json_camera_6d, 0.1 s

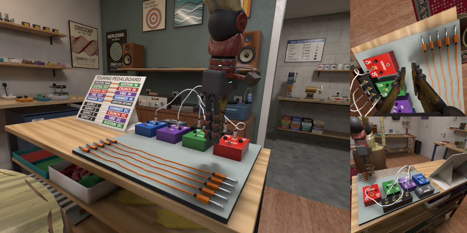R 114 48 501, 0 92 39, -73 26 -63, 18. Camera 253, 4 -98 -20
{"arm": {"position": [0.114, 0.048, 0.501], "rotation": [0.685, 0.284, -0.671, -0.729, 0.262, -0.633], "gripper": 0.018}}

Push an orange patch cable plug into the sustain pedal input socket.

{"arm": {"position": [0.098, 0.077, 0.478], "rotation": [0.794, 0.176, -0.581, -0.606, 0.179, -0.775], "gripper": 0.018}}
